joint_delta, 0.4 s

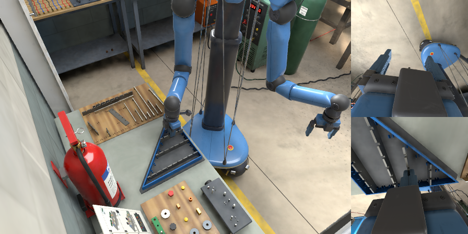R joints 0 -4 110 -2 -104 49, 412 -225 56, 3 -3 -100, -77 -64 0, 5. L joints 48 8 106 0 -114 -48, 343 503 111, 0 0 -100, 0 -100 0, 94. Torso joints 676. Base. Camera 1222 -51 1154, -64 -12 -76, -17 99 -2

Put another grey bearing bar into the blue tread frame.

R515505467516515489495 L500500500500500500500 B500500500
